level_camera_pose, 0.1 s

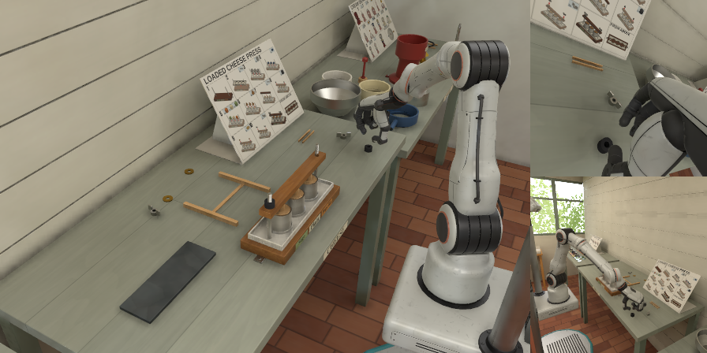R 346 887 1529, -1 100 1, -48 -2 88, 21, tips 24 37 155, 24 97 156, 8 62 105, -14 57 94, -30 56 84. Camera 1772, 0 56 83, 100 0 0
R587722632499600501452498588021t500500500i500500500m500500500r500500500l500500500

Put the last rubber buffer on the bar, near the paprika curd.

Rt500499500r500500499
